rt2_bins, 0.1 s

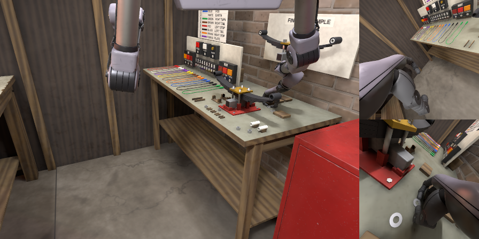R 510 -429 858, 0 0 -100, 92 39 0, 7, tips 15 29 108, 22 59 110, 5 43 70, -11 40 63, -27 38 56. L 441 300 1143, 0 0 -100, -100 1 0, 38, tips 15 -10 115, 24 -82 117, 5 -43 74, -11 -40 66, -27 -38 59. Base. Camera -686 176 1353, 91 -8 -41, -9 -100 -1

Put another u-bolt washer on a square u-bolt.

0 128 128 128 128 128 128 255 128 128 128 128 128 128 128 128 128 128 128 128 128 128 127 128 128 128 128 128 128 155 128 128 128 128 128 128 128 128 128 128 128 128 128 128 128 128 128 128
